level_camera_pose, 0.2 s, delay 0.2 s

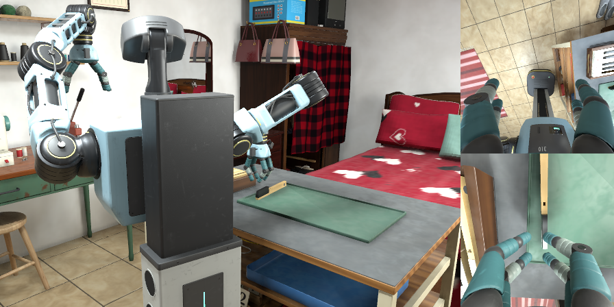R 109 437 1477, 0 100 1, 79 1 -61, 17, tips 19 -17 131, 19 16 131, -19 16 131, -19 -17 131. L -463 91 1313, 0 100 0, 83 0 56, 112, tips 19 66 131, 19 -66 131, -19 -66 131, -19 66 131. Base. Camera 520, 0 23 97, 100 0 0
R527609619500600501579501439017t500500500i500500500m500500500r500500500 L384523578500600500583500556112t500500500i500500500m500500500r500500500 B500500500

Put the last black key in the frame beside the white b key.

R530614617500600500580500440016
